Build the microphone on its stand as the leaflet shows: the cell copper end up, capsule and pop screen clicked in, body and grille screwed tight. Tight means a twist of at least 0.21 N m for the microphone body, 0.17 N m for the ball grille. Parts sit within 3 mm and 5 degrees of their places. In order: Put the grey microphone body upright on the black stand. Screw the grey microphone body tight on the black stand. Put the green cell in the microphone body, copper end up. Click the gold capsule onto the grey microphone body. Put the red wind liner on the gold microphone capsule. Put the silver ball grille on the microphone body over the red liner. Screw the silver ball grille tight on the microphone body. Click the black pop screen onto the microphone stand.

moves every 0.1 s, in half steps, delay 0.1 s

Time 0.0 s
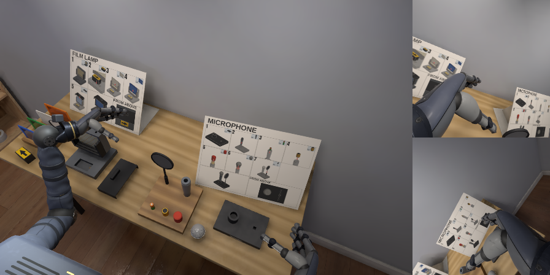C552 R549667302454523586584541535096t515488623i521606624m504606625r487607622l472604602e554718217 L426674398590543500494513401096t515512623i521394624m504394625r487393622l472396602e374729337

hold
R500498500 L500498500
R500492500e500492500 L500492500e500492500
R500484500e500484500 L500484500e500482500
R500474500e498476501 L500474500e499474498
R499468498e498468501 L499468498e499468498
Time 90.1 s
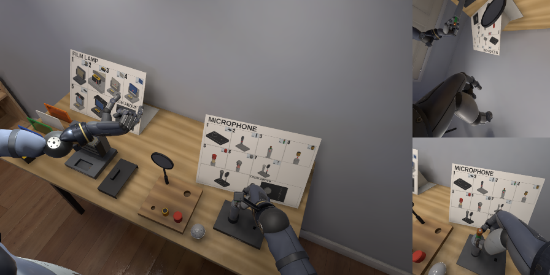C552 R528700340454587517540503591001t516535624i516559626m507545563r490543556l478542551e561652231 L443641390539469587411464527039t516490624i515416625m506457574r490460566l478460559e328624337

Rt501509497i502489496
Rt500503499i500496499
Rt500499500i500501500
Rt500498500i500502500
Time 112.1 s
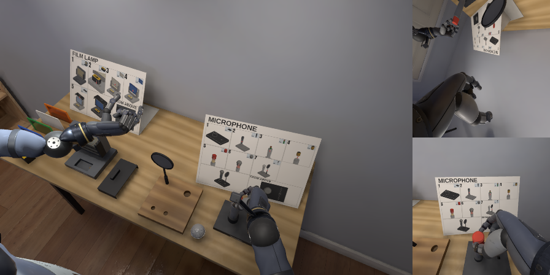C552 R528696340456582537563499578015t515526624i515567625m507545562r490543556l478542551e549667223 L443640390539469587411464527039t516490624i515416625m506457574r490460566l478460559e328624337

R500502500
hold
hold
Rt500509498i501492498
R500500500500498500500t500501500i500499500
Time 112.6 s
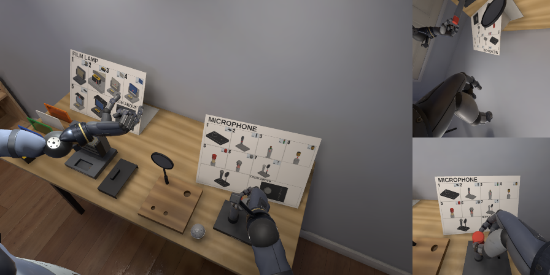C552 R528696339456582537563499578015t515526624i515567625m507545562r490543556l478542551e549667223 L443640390539469587411464527039t516490624i515416625m506457574r490460566l478460559e328624337

R500500500500500500500t500499500i500501500
R500496500t500497500i500502500
R500476500t500497500i500503500
R494454499499498498500t500494500i500506500m500499502r500499501l500499501
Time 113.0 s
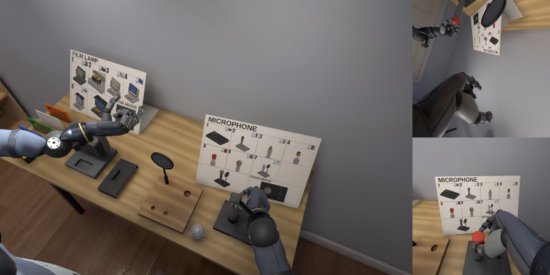C552 R528695339456582536563499578019t515523625i515569625m507545562r490543556l478542551e549666224 L443640390539469587411464527039t516490624i515416625m506457574r490460566l478460559e328624337

R462452489492484488500t500491500i500510500m500499506r500499502
R424462478486472478500r500498506l501498505
R400484472484466475500i500505500m500500506r500499504l501499504
R394508469483462473500m499500506r500499507l501499506
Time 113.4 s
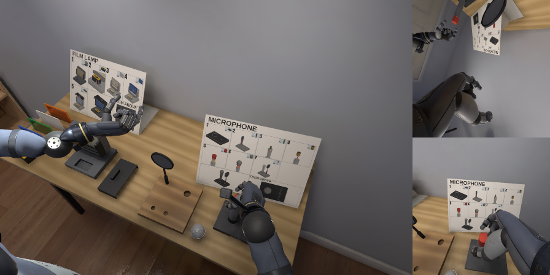C552 R520687337460587528554498584031t515515625i515578625m507544567r490542559l478541553e552664227 L443640390539469587411464527039t516490624i515416625m506457574r490460566l478460559e328624337

R405540471485462469500m499499505
R420568476488462470500r500499503l501499503
R441590483490464471500r500500501l500500501
R462598489493466471500m500500501r500500501l500500501e483516514
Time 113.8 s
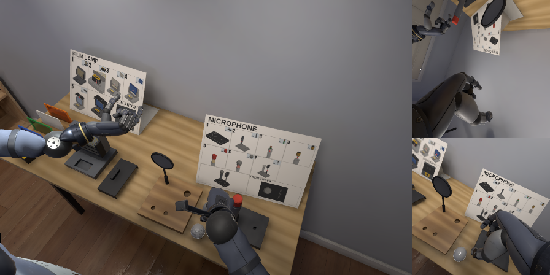C552 R499698329478597506524499597033t515513624i515580625m506543574r490540565l479539559e546670236 L443641390539469587411464527039t516490624i515416625m506457574r490460566l478460559e328624337

R477590494495470474500
R489576498496474479500
R493558497497480485500
R496540498500488488500
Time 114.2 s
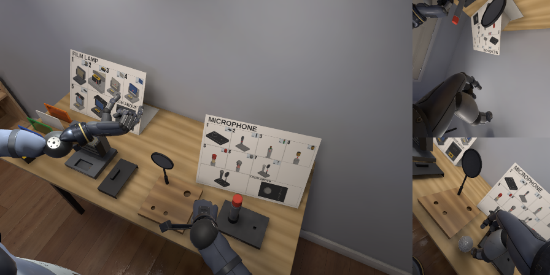C552 R495715328494600500505500600033t515513624i515580625m506543574r490540566l479539560e544672238 L443640390539469587411464527039t516490624i515416625m506457574r490460566l478460559e328624337

R499522498500494493500
hold
hold
hold
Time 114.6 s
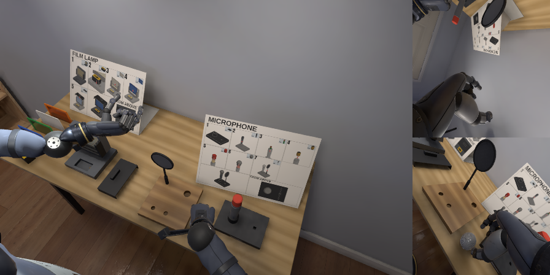C552 R495721328500600499499501600033t515513624i515580625m506543574r490540566l479539560e543673238 L443640390539469587411464527039t516490624i515416625m506457574r490460566l478460559e328624337

Rt500499500i501502500
Rt500494501i502508501m500501511
Rt500485501i505516501m499510532
Rt500479499i506521499m499538546
Rt500482498i506514499m501559536
Ri504509498m501544516
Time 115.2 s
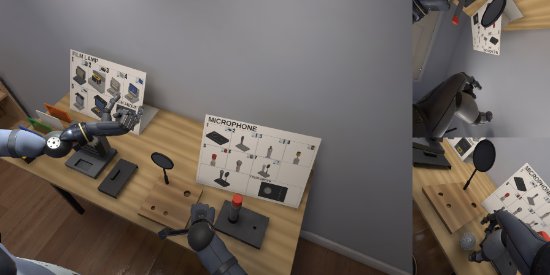C552 R495721328500600499499501600074t515495625i520601626m505567618r490540566l479539560e543673238 L443640390539469587411464527039t516490624i515416625m506457574r490460566l478460559e328624337

Rm501527502
hold
Rt500499500
hold
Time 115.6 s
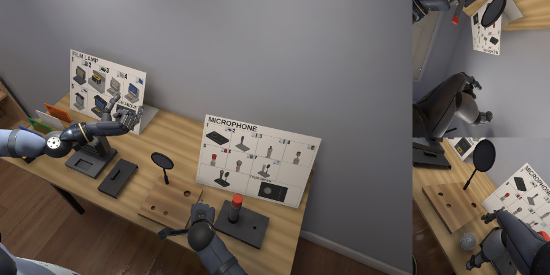C552 R495721328500600499499501600096t515488623i523606624m506605626r490540566l479539560e543673238 L443640390539469587411464527039t516490624i515416625m506457574r490460566l478460559e328624337

R500512500t500512501i500492501m500492499
R501532502i500488501m500488499
R499546503t500512501i500488500m500488500
R499554503t500501501i501500500m500500501
